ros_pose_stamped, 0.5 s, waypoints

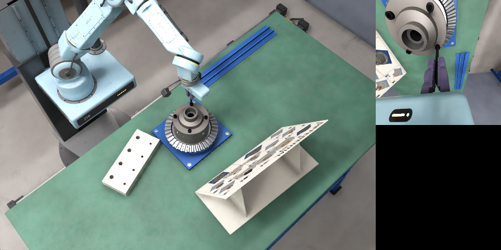R 520 235 192, -1 0 -100, -100 -7 1, 5. Base. Camera 1176 -290 1453, -39 30 -87, 66 75 -4
pose: {position: {x: 0.5196, y: 0.2346, z: 0.1922}, orientation: {x: 0.730, y: -0.683, z: -0.002, w: 0.002}}
gripper: {position: 0.0053}
base: {forward: 0.0000, left: 0.0000, turn_left: 0.000}

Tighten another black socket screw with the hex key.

pose: {position: {x: 0.5199, y: 0.2353, z: 0.1913}, orientation: {x: 0.606, y: -0.795, z: -0.002, w: 0.002}}
gripper: {position: 0.0009}
base: {forward: 0.0000, left: 0.0004, turn_left: 0.000}
